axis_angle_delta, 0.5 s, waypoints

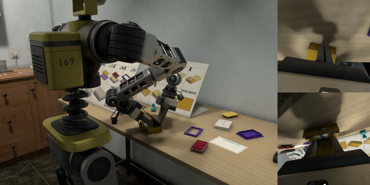R 326 13 41, 74 -20 -64, 26 97 0, 46. L 384 -4 31, -33 8 -94, -25 -97 0, 3. Base. Camera -330 -755 461, 60 76 -27, 78 -62 -1

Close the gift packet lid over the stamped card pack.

right position: 0.1 -0.1 -0.2; rotation: -0.33 0.90 -0.29 0.3
left position: 1.6 -0.5 0.9; rotation: -0.27 0.02 -0.96 7.9; gripper: 6.9
base: 0.0 0.0 0.0
